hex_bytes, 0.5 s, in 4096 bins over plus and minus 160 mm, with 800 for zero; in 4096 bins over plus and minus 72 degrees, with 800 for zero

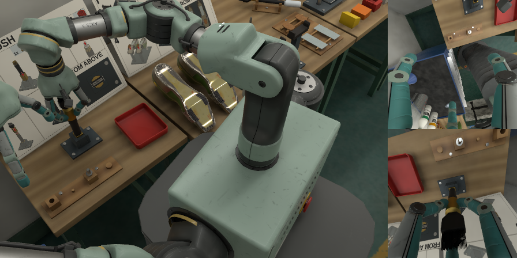R -333 754 664, 0 100 0, -100 0 0, 18, tips 0 -17 145, 16 9 146, -14 8 146. L -330 559 412, 0 100 0, 56 0 83, 142, tips 0 82 147, 71 -41 147, -71 -41 147. Base. Camera 895, -1 78 62, 100 1 0

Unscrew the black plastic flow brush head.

800800800800800744D1C800800800800800800808813805800800800800800800000800800800800800800800800800800800800
